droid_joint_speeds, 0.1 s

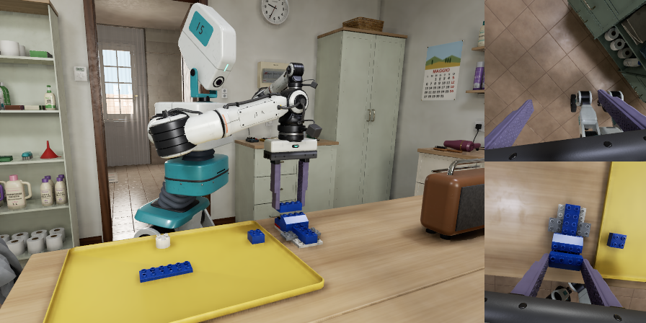R joints 91 58 -76 101 94 -104 96, 454 -306 70, 0 0 -100, -79 -62 0, 62. L joints 133 61 -98 106 -61 111 -121, 368 301 218, 0 -1 -100, 15 -99 1, 128. Torso joints 280. Base. Camera 570 -1047 315, -31 93 -18, 95 31 1

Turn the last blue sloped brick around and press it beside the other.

[-0.02, 0.01, -0.01, 0.02, -0.02, 0.03, 0.00, 0.59, 0.00, 0.00, 0.00, 0.00, 0.00, 0.00, 0.00, 0.00, 0.000, 0.000, 0.000, 0.00]
